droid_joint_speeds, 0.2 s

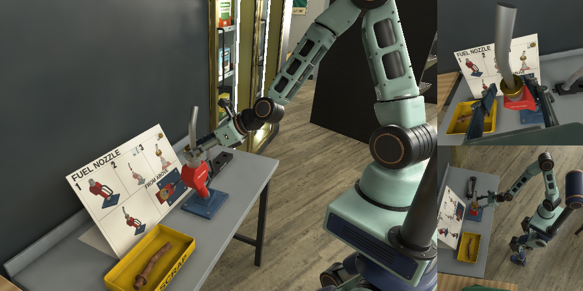R joints 13 23 46 136 22 -31 147, 516 269 280, 71 39 -58, 49 -87 1, 73. Torso joints 379. Camera -152 719 720, 68 -56 -47, -64 -77 0

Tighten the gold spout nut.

[1.44, 0.61, 0.89, -0.23, -2.01, 0.87, 0.18, 0.47, 0.000]
